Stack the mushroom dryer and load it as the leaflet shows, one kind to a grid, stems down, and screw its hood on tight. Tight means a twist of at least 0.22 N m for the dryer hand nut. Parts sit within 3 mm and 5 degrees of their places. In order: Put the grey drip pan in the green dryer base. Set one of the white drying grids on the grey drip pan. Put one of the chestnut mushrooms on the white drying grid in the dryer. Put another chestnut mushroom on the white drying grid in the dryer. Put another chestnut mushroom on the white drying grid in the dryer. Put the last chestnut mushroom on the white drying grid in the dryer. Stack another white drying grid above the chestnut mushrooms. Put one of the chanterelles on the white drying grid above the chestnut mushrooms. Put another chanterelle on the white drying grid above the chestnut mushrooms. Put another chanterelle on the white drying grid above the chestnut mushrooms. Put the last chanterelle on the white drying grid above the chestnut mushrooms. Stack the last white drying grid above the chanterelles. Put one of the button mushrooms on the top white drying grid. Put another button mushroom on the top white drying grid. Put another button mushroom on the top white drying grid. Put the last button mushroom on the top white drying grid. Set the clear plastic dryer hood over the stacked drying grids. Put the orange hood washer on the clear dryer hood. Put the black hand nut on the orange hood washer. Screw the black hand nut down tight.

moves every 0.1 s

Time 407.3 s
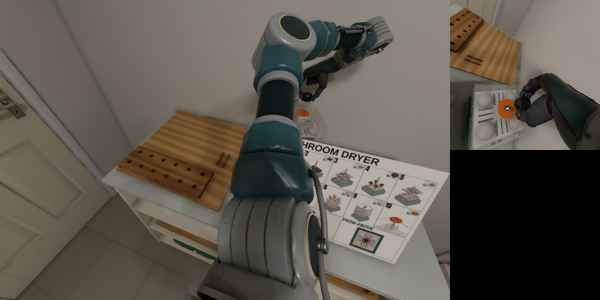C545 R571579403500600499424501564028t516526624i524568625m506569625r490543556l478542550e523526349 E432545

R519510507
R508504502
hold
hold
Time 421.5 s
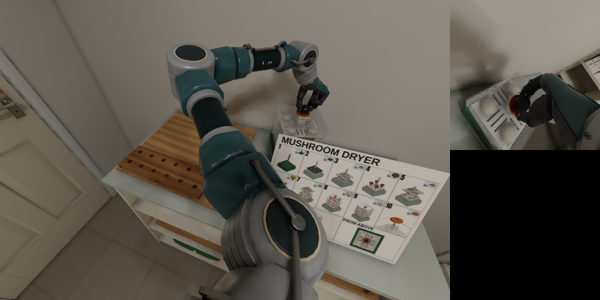C545 R571590399500600500597500525029t516525624i524568626m506570625r490541558l478541552e477538348 E432545

R500498498499548500500
R501498498500553500500e528531513
R501498498500553500500t501508498i499494498m500494498
R501498498500536500500t500502500i500498500m500498500
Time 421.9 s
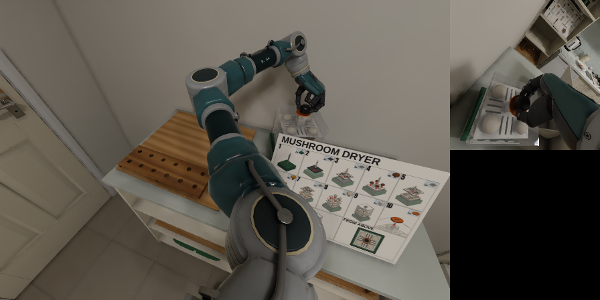C545 R571590399500600500590500456029t516525624i524568625m506569625r490541557l478542551e485551352 E432545

R500498498500515500500t500499500i500501500m500501500l500500501
Ri500502500m500502500
R500499498500493501500t501499500i500503500m500502500
R500500499500473501500t500498500i500502500m500503500e483493495
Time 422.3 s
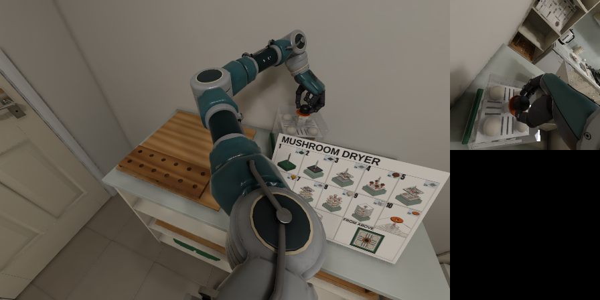C545 R572589399500600499590500457034t516523624i524571626m506572626r490541557l478542552e488552353 E432545

R500501498500454501500t500494500i500507500m500506500r500499502l500499501
R499499497501447500500t499494500r500498503l501498503e473471488
R500499497501449500500r500499506l501497504
R501500498501453500500i500501500r500500504l501499505
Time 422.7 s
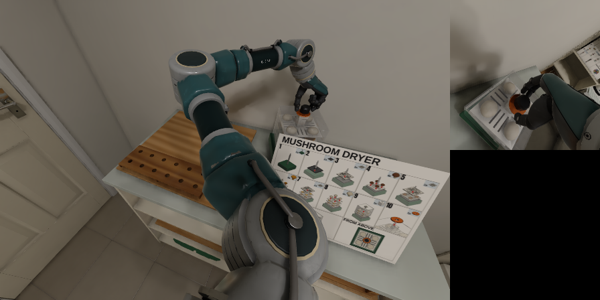C545 R571589399499600499596501526045t516517624i524577626m506577626r491540562l479539555e478541349 E432545

R502500498501456499500
R501500498501457499500r500500502l500500503
R500499498501457499500
R500500498500456500500r500500502l500500502e539461493
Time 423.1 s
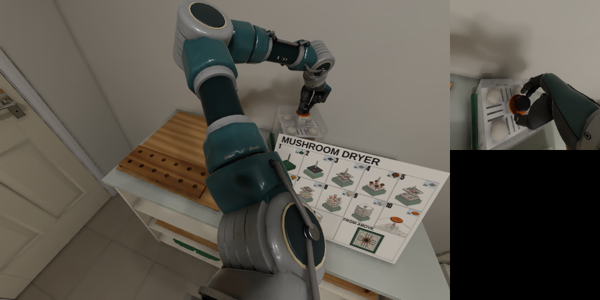C545 R571589399500600500565500576046t515517624i524577626m506577626r491540564l479539559e484522345 E432545

R500500498500454500500r500500502
R500500498500449500500
R501499498501444500500
R500499498501441500500
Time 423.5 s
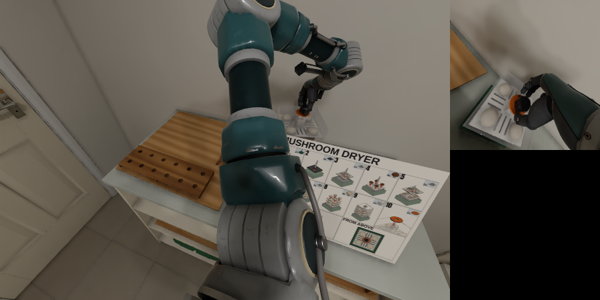C545 R571589400500600499508501600046t515517624i524577626m506577626r491540566l479539560e502513344 E432545

R500500498501440500500t500503500i500495500m500496500
R500500498500440500500t500509500i500490500m500491500e550527511
R500500497500445501500t500512500i500487500m500487500
R499500497499465501500t500511500i499493500m500489500
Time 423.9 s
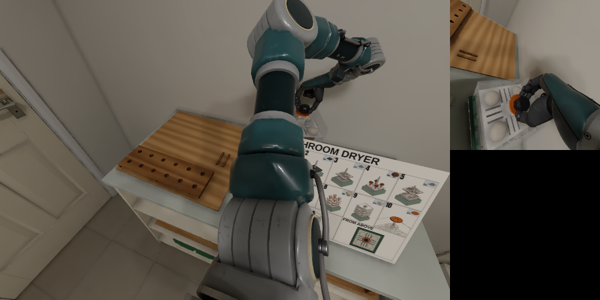C545 R571589399500600501427500569030t516523625i524568626m507568626r491540566l479539560e520520347 E432545

R498500497499491500500t499500499i499497499m500499499
R499500497499523500500t499506498i499496498m500498498r499500499l500500499
R499500498499547500500t500512497i499493498m500495497r500500497l500500497
R499499498500558499500t502515496i499493498m499493497r500500497l501500497
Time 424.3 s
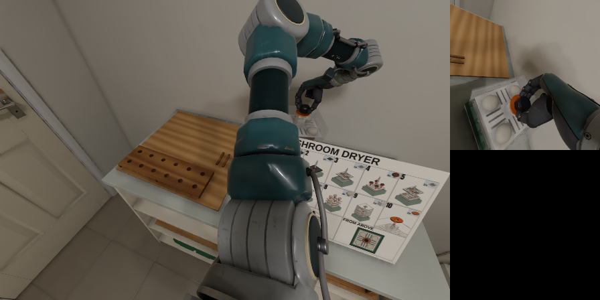C545 R571589399500600500449500586029t514524624i524567625m507569625r490540565l478539559e516518347 E432545

R499499499500560499500m499492497r500500497e451489496
R500499499499560499500t503514497i499492498r500500497l501501498
R500499498499558500500r500500497l501500498
R500499498499553499500m500491497r500500497l500500498e455515500
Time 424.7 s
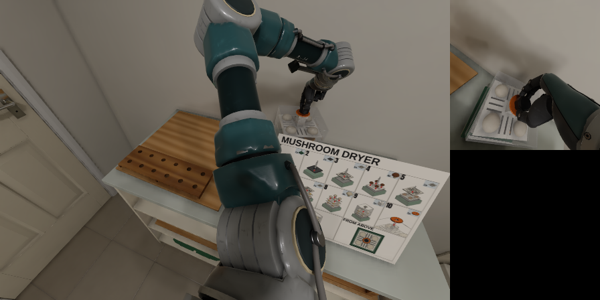C545 R571589399499600500538501593028t515525624i524567626m506569625r490540560l479540555e495516345 E432545

R500499497500548499500r500500497l500500498
R501499497500545499500
R501499497499544499500r500501498l500501498
R500499498499543499500
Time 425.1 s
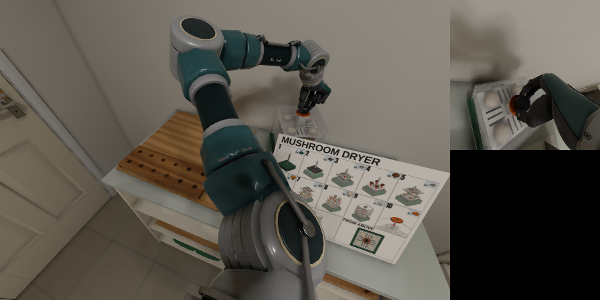C545 R571589399499600500581500559028t516525624i524567626m506569625r491540558l479540553e480527346 E432545

R500499498499544500500
R501499497499546500500t501512497r499501499l500501499
R501499497499549500500
R501499498499554500500e528533513
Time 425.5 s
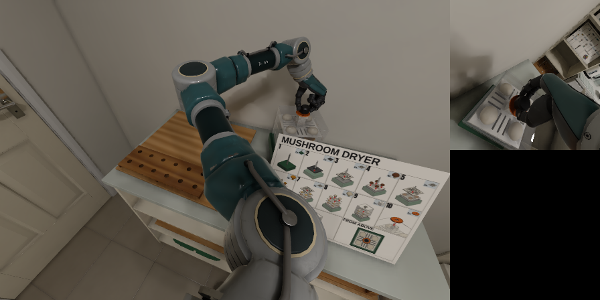C545 R571590399500600501600500500028t516525624i524567626m506569625r490541557l478541552e478547350 E432545

R500499498499553500500t500509498i499493498m500494498
R500499497499535500500t500503500i500498500m500498500
R500499497500515500500t500499500i500501500m500501500
Rt500499500i500502500m500502500
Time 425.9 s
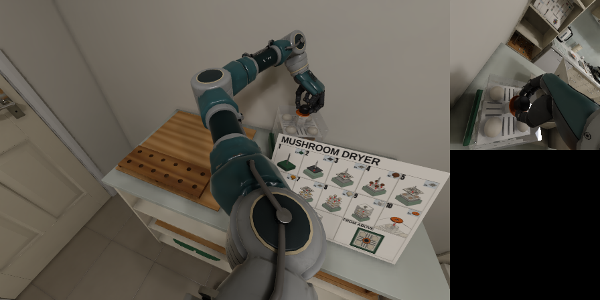C545 R571590399500600500587500451031t516523624i525569626m507570626r490541557l478541552e488552353 E432545

R500499498500494501500t500499500i500502500m500502500
R500500499500472501500t500498500i500502500m500502500e483492495
R500500499500453501500t500494500i499508500m500506500r500500502l500499501
R499499497500447500500t499494500r500499504l501498503
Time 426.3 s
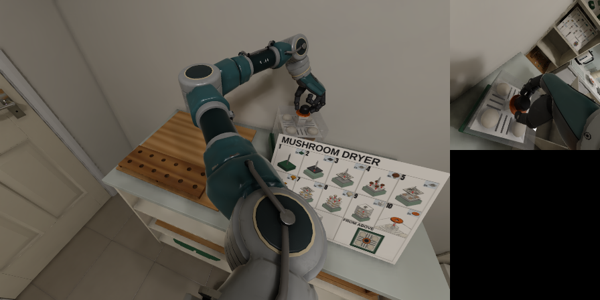C545 R571590399499600500598501482037t516521624i525573626m507574626r490541557l478541552e481549351 E432545

R500499497501450499500t499496500i499504500l500499502e486462489
R501499498501453499500r500499506l501499505
R501499499501455500500
R501499498501456500500r500500504l500499504
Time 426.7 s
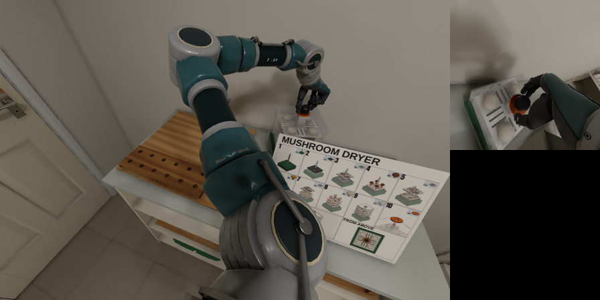C545 R571589400499600499584501554045t515517624i524577626m507577626r490540564l479539558e479530347 E432545

R501500498501457499500l500500502
R501500497501457499500r500500501
R500500498500456500500r500500501
R500499498500451500500
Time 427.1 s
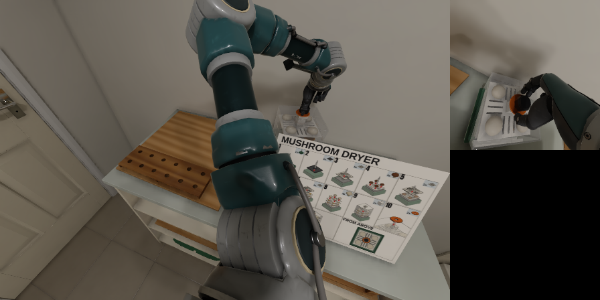C545 R571589399500600499538501592045t515517624i524577626m507577626r490540566l479539559e492514344 E432545

R500499499500445500500
R501499498501441500500e556501504
R501500498501440500500
R500500498501440500500e548528512
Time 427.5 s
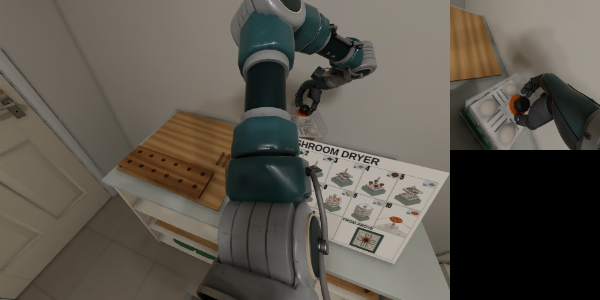C545 R571589400501600500459500591045t515517624i524577626m507577626r490540566l479539559e512513345 E432545

R499500497500444500500
R499500497499463501500
R498499497499484501500
hold
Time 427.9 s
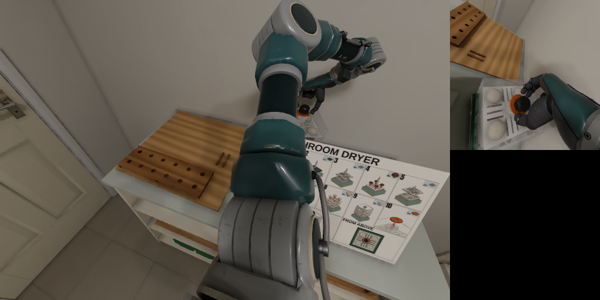C545 R571589399500600500424500565045t515517624i524577626m507577626r490540566l479539559e523522347 E432545

hold
hold
R500500500
R501501500t500506500i500493500m500494500
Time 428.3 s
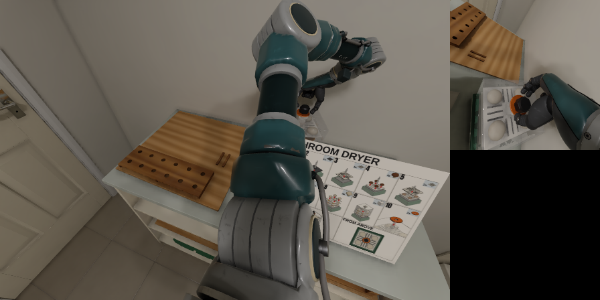C545 R571589399500600500424500565045t515517624i524577626m507577626r490540566l479539559e523522347 E432545

Rt500511500i500487500m500488500
R500501499t500512500i500487500m500487500
R500500499t500509500m500494500
R500500499500512500500t500503499i499497499m499498499
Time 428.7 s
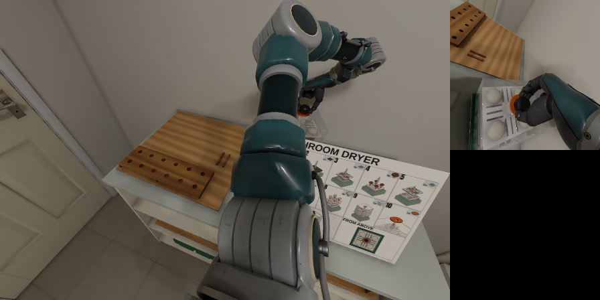C545 R571589399500600500425500566030t515523625i524567627m507569627r490540566l479539559e523522348 E432545

R500500499500534500500t501509497i499495498m499496497r500501498l500500499
R500500499500552499500t501515496i498492497m499493497r500500497l501500497
R500500499500559499500t501512497i499493498m500495498r500500497e454483495
R500500499500560499500t501513497i499492498m500494498r500500497l501501497
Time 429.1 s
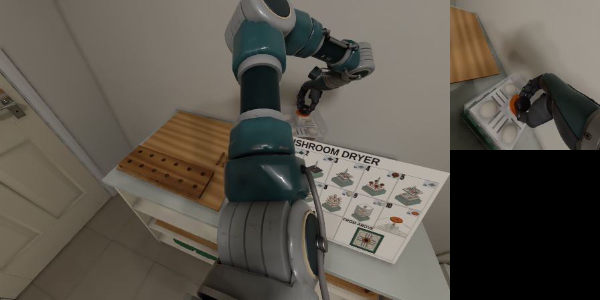C545 R571590400500600500486500599029t515524624i524567626m506568625r490540563l479539556e510516346 E432545

R500499499500560499500t501514497r500500497
R500499498499556499500r500500497l500500498
R501500498500550499500r500500497l500500498e459516500
R501499498500546499500
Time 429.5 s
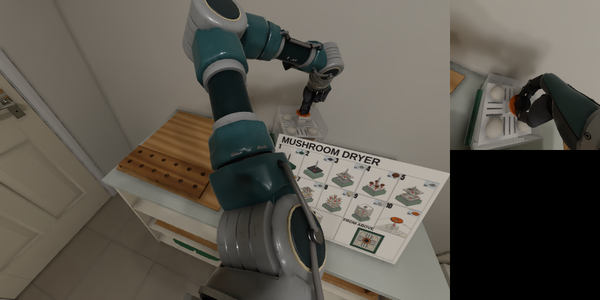C545 R572590399500600500558500582028t514525624i525567626m506569625r490540559l479540554e490518345 E432545

R501499498500544500500t502513497r500501497l500501498
R501499498499543500500i498491497m500493497l500501498
R501499498500543500500
R501499498500545500500
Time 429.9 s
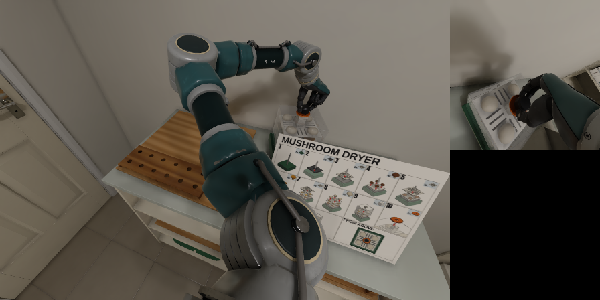C545 R571590399500600500594500535028t515525624i525567626m506569625r490541557l478541552e478534347 E432545

R501499498500547500500m500493498r500501499l500501499
R501499498500551500500
R501498498500556500500e536528515
R501498498500547500500t501506499i499495499m500497499
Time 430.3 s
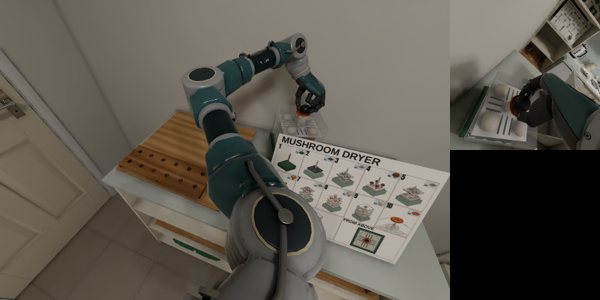C545 R572590399500600499593500464028t515524624i525567625m506569625r490542556l478542551e483550352 E432545

R501498498500526500500t501500500i500499500m500500499r500499500
Rt500499500i500501500m500501500
Ri500502500m500502500
R500500499501486501500t500499500i500503500m500503500
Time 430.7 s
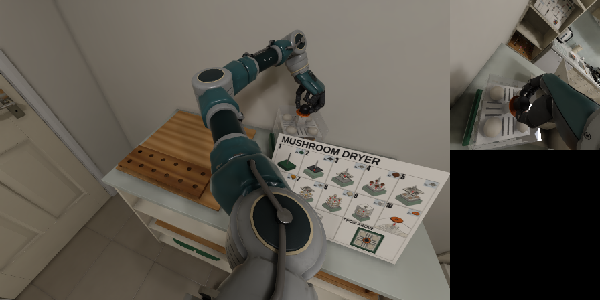C545 R572589399500600500588500453033t515522624i525569626m506570625r490541556l478542551e488552353 E432545

R500501499501464501500t500498500i500503500m500503500l500499501e478489494
R499500498500450500500t500493500i500508500m500506500r500500503l501498502
R499499497500448500500t500495500i499506500r500499504l501497504
R500500498501451500500r500500507l501499505e493458490
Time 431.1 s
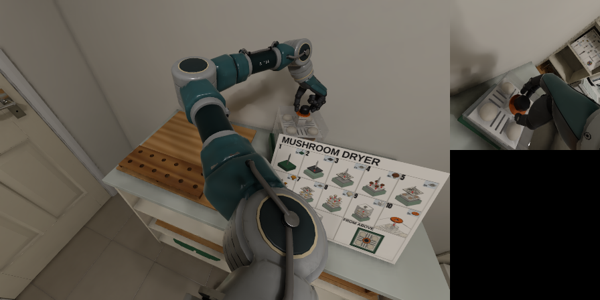C545 R572590399499600499600501508044t515517625i525576626m506576625r490540559l479540553e479545350 E432545

R502500498501454500500r500500505l500499504
R501500498501456499500r500499503
R500499498501457499500r500500502l500500502
R500499498501457500500r500500502
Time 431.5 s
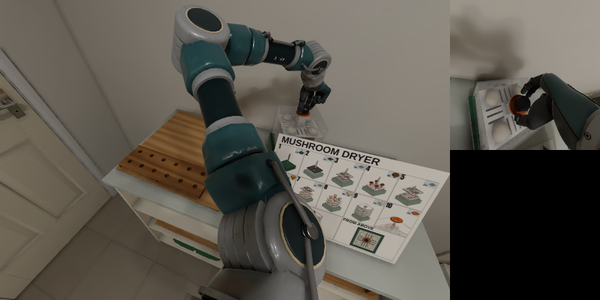C545 R571590400500600500571500570045t514516625i524577626m506577625r491540564l479539558e483523345 E432545

R501499498500457500500l500500502
R501500498500454500500
R500500498500448500500e551485500
R500500498501443500500
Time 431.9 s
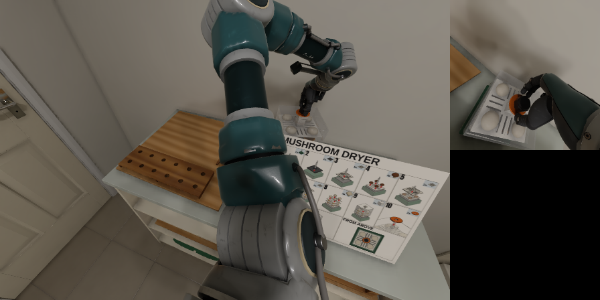C545 R571590400500600499512501599045t515516625i524577626m506577625r491540565l478539559e500513344 E432545

R500499498501440500500
R500500498501440501500t500506500i500494500m500495500e551522510
R499500498500440501500t500511500i500488500m500490500e545535513
R499500497499451500500t500512500i500487500m500488500e533539514
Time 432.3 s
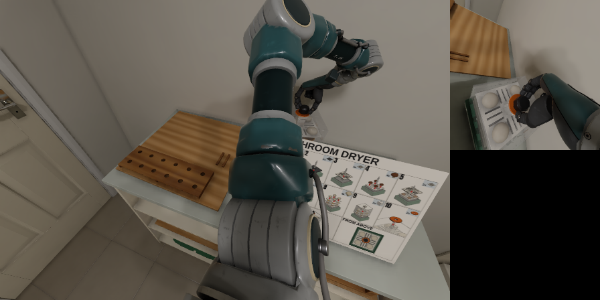C545 R571590400501600500435500576031t515523625i524569626m506570625r491540565l478539559e518518347 E432545

R499500497499472500500t500510500i500493500m500495500
R499500497500501500500t500502499i499496499m500500499
R499500497500531500500t501508497i499494498m500498498r499501499l501500499
R499500498499551500500t502514496i498492497m500494498r500500497l501500497
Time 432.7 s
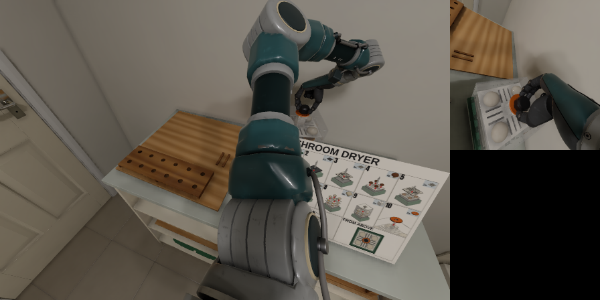C545 R571590399500600500445500584029t514524624i524567626m506569625r490540565l479539559e518521348 E432545

R499499499499559500500r500500497
R499499499499560500500t503514497i498491498m500493498r500500497l501500497e451492496
R500499499499560499500r500500497l501501498
R500499498500557499500r500500497l501501498e451507497
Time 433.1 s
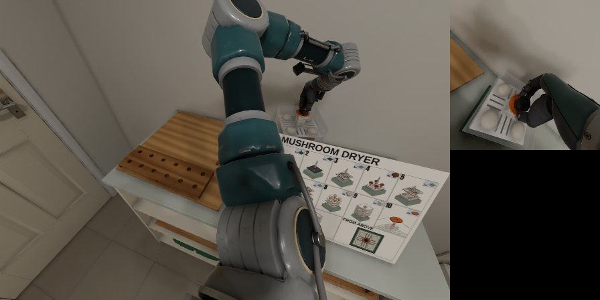C545 R571590399499600499525501597028t514525624i524567626m506568625r490540561l479540555e499517346 E432545

R500500498500552499500r500500497l500500498
R500500498499547499500
R501499499499545499500r500501498l500500498
R501499499499544499500
